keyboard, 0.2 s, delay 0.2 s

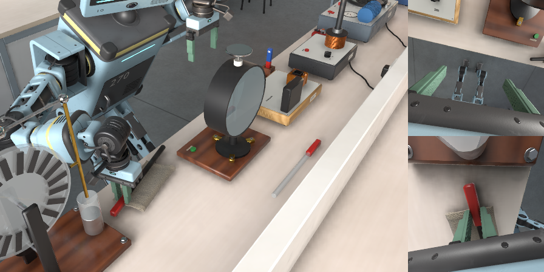R -212 790 760, 0 100 0, -93 0 37, 18. L 0 580 1205, 0 100 0, -59 0 -81, 110. Camera 820, 0 61 79, 100 -1 0

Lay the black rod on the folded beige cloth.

R> f1 z11
